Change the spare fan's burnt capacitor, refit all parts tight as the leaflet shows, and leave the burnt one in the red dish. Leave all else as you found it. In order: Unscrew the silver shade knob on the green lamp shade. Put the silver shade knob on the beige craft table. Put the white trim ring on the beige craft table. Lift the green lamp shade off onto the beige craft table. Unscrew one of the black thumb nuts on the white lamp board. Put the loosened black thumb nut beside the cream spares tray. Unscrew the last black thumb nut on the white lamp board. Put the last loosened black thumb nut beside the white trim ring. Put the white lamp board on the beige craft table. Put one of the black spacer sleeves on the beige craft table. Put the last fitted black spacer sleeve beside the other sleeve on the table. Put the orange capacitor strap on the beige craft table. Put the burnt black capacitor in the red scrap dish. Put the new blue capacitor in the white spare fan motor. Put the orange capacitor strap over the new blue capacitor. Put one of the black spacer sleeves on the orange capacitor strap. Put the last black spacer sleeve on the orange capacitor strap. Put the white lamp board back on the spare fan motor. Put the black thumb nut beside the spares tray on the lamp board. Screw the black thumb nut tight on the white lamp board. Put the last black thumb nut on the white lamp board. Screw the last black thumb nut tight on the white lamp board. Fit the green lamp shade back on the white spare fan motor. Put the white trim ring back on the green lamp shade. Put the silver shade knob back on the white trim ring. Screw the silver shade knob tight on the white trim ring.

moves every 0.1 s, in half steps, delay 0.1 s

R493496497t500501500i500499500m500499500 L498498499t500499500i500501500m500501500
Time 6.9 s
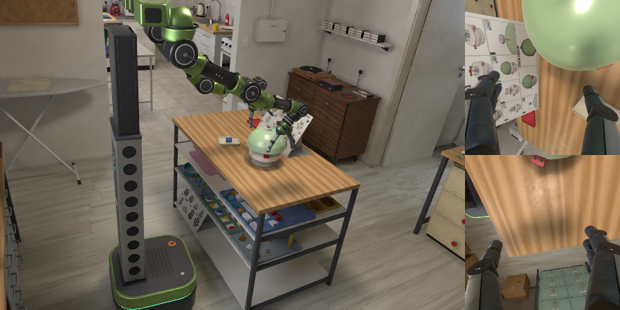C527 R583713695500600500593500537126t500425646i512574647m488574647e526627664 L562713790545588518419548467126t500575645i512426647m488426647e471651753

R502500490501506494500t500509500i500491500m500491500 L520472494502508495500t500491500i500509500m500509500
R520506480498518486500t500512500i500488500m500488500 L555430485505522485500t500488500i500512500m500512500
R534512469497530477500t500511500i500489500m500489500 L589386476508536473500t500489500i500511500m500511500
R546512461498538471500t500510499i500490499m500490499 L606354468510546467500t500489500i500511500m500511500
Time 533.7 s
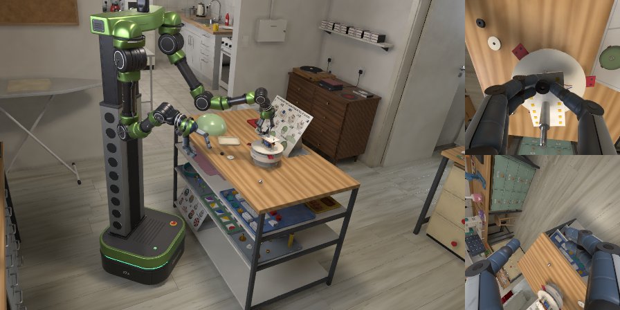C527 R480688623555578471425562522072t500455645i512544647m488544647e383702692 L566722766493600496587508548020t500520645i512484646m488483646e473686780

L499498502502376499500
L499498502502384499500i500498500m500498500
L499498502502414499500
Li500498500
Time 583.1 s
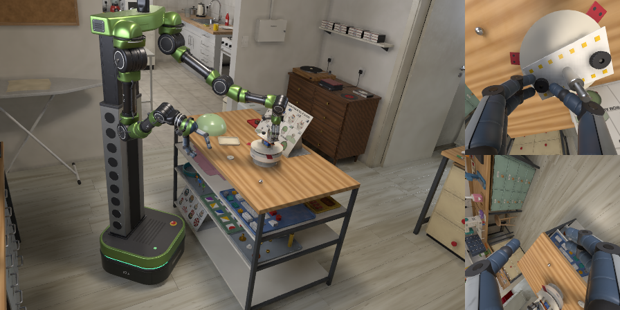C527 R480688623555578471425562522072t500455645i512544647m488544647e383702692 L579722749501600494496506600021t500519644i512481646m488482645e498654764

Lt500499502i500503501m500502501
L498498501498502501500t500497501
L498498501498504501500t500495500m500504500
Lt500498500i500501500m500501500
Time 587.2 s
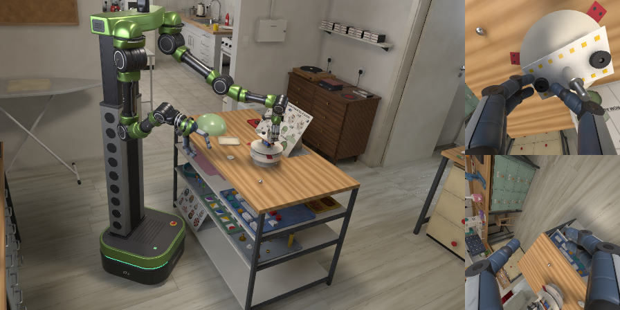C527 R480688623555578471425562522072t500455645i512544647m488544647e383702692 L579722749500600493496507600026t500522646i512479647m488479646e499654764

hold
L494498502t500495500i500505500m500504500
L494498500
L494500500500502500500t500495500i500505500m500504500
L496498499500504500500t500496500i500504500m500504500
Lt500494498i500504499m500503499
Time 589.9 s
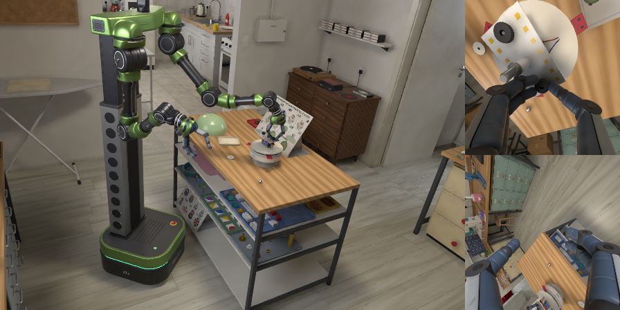C527 R480687623555578471425562522072t500455645i512544647m488544647e383702692 L579722748493600500600507498017t500519645i512485646m488484646e483677774

L497498505500352500500t500501499
L499498504502346499500
L499498504501344498500
L499496502504344499500
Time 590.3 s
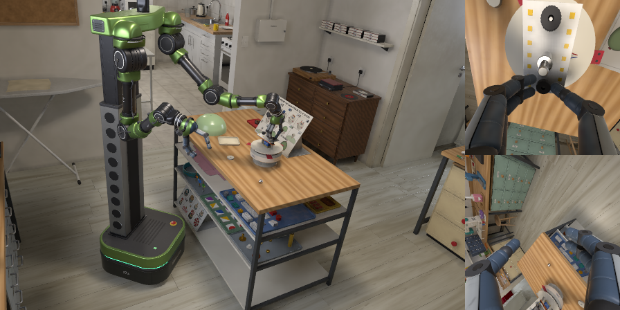C527 R480688623555578471425562522072t500455645i512544647m488544647e383702692 L579722748493600494575509565022t500521645i512482646m488481646e487671769

L497494503504352499500
L497494505504392499500i500498500m500499500
L495494505504438499500
Lt500500501i500498500m500499500
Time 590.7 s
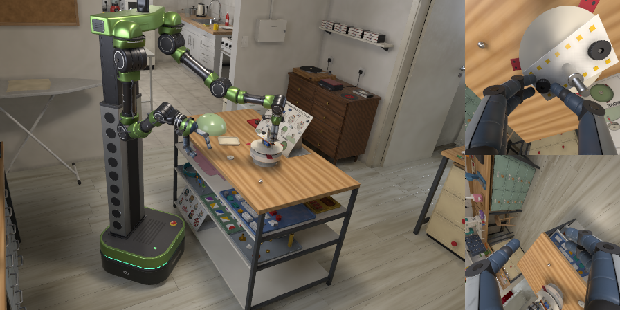C527 R480688623555578471425562522072t500455645i512544647m488544647e383702692 L579722748499600492507508599022t500521644i512482646m488481646e497657765

Lt500501501i500498500m500498500
Lm500498501
hold
Lt500497500i500503500m500503500
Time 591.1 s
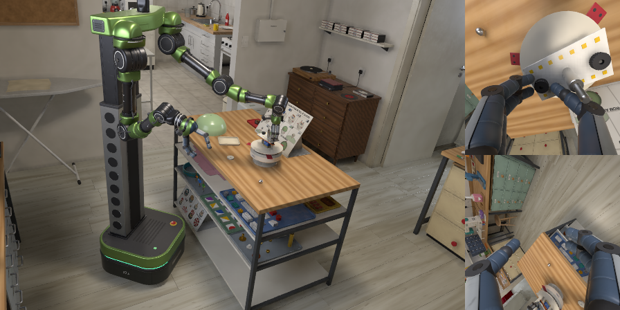C527 R480688623555578471425562522072t500455645i512544647m488544647e383702692 L579722749500600493496507600025t500522645i512479646m488479646e498654764

Lt500496500i500504500m500505500
L496498501500502500500t500496500m500505500
L497498503500504500500t500496500i500504500m500505500
Lt500497499i500501500m500502499
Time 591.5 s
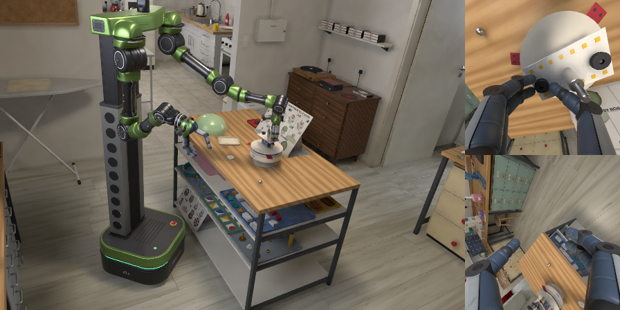C527 R480688623555578471425562522072t500455645i512544647m488544647e383702692 L579722749500600493496507600019t500519645i512482646m488482647e498654764

L498498501500504500500t500489496i500507498m500507497
L498498501500512500500t500482491i500513494m500514494
L498498501498550501500t500481491i500515494m500515494
L498498499498594501500t500481491i500515494m500516494
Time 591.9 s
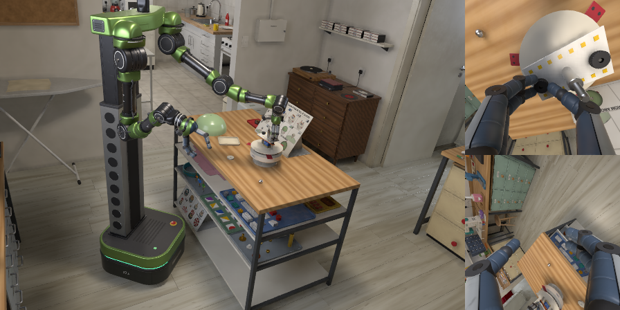C527 R480688623555578471425562522072t500455645i512544647m488544647e383702692 L579722749500600493499507600014t500516644i512485646m488485646e498655764

L498496499499628498500t500480491i500516494m500516494
L498496499499646498500
L498496499501652498500i500515494
L498498499501654498500
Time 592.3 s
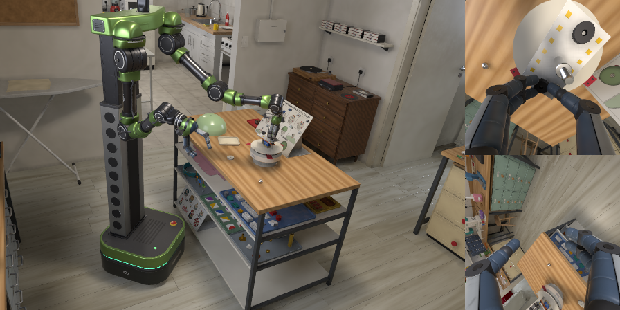C527 R480687623555578471425562522072t500455645i512544647m488544647e383702692 L579722748495600493553508585012t500516644i512486645m488486646e491667767

L495498497501656498500t500481491i500513494m500514494
L495496497499648498500
L496496499499608496500t500482492i500512495m500513495
L496496501499564496500
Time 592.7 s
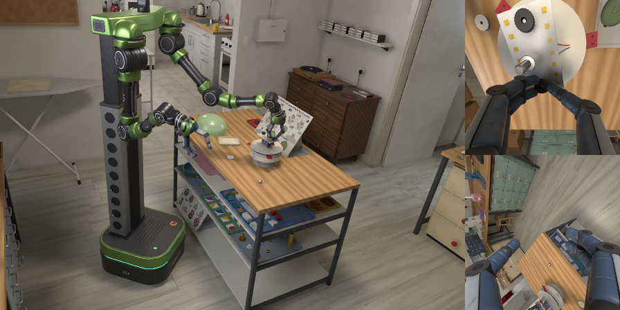C527 R480688623555578471425562522072t500455645i512544647m488544647e383702692 L579722748491600499598509518012t500516644i512486645m488486646e484675772

hold
hold
hold
hold
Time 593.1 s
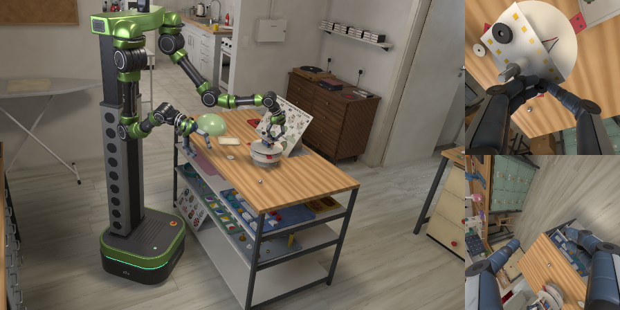C527 R480688623555578471425562522072t500455645i512544647m488544647e383702692 L579722748493600501599507491012t500516644i512486645m488486646e483677774

L496498501500498500500t500486495i500509497m500510497
L497498503500488500500t500495498i500503499m500503499
L495498503500450500500t500501500i500499500m500499500
L495498503498406501500t500502500i500498500m500498500
